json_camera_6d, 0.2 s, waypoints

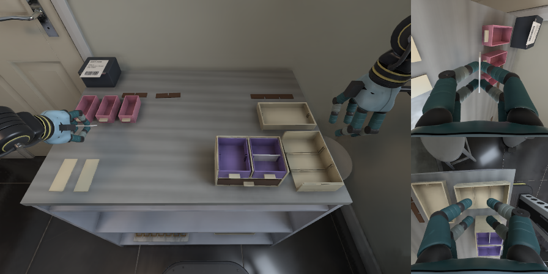R 336 -28 473, -1 61 79, -4 79 -61, 24, tips 19 -20 131, 19 20 131, -19 20 131, -19 -20 131. L -374 -33 582, 1 -9 100, 0 -100 -9, 0, tips 19 7 130, 19 -6 130, -19 -6 130, -19 6 130. Base. Head 0 53. Camera 528, 0 -60 -80
{"right": {"position": [0.336, -0.028, 0.473], "rotation": [0.999, 0.034, -0.017, -0.037, 0.793, -0.608], "gripper": 0.024, "thumb": [0.019, -0.020, 0.131], "index": [0.019, 0.020, 0.131], "middle": [-0.019, 0.020, 0.131], "ring": [-0.019, -0.020, 0.131]}, "left": {"position": [-0.374, -0.033, 0.582], "rotation": [-1.000, 0.001, 0.006, -0.002, -0.996, -0.093], "gripper": 0.000, "thumb": [0.019, 0.007, 0.130], "index": [0.019, -0.006, 0.130], "middle": [-0.019, -0.006, 0.130], "ring": [-0.019, 0.006, 0.130]}, "base": [0.000, 0.000, 0.000], "head": [-0.001, 0.920]}

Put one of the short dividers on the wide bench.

{"right": {"position": [0.337, -0.028, 0.474], "rotation": [0.999, 0.034, -0.017, -0.038, 0.793, -0.608], "gripper": 0.024, "thumb": [0.019, -0.021, 0.131], "index": [0.019, 0.021, 0.131], "middle": [-0.019, 0.021, 0.131], "ring": [-0.019, -0.020, 0.131]}, "left": {"position": [-0.394, -0.031, 0.592], "rotation": [-1.000, 0.002, -0.001, -0.002, -0.991, -0.132], "gripper": 0.000, "thumb": [0.019, -0.003, 0.126], "index": [0.019, 0.010, 0.121], "middle": [-0.019, 0.011, 0.121], "ring": [-0.019, -0.012, 0.120]}, "base": [0.000, 0.000, 0.000], "head": [-0.002, 0.920]}
